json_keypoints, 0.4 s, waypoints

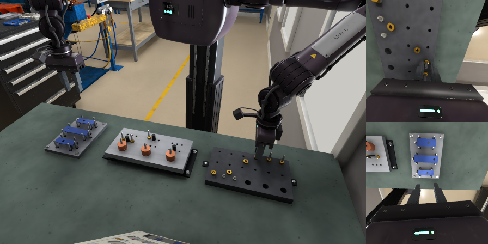R 403 -282 183, 0 0 -100, 34 -94 0, 34. L 261 362 49, 0 0 -100, -97 -23 0, 16. Base. Camera 824 395 571, -69 -38 -61, -49 87 0
{"right": {"points": [403.0, -282.2, 303.3, 393.6, -256.8, 183.3, 412.0, -307.8, 183.3]}, "left": {"points": [260.8, 361.3, 168.5, 243.6, 357.4, 48.5, 278.2, 365.6, 48.6]}, "base": [0.0, 0.0, 0.000]}

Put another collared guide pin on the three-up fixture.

{"right": {"points": [402.8, -282.3, 303.3, 393.4, -256.9, 183.4, 411.8, -307.9, 183.3]}, "left": {"points": [262.2, 360.6, 167.7, 245.0, 356.7, 47.7, 279.6, 365.0, 47.7]}, "base": [-0.1, 0.1, 0.000]}
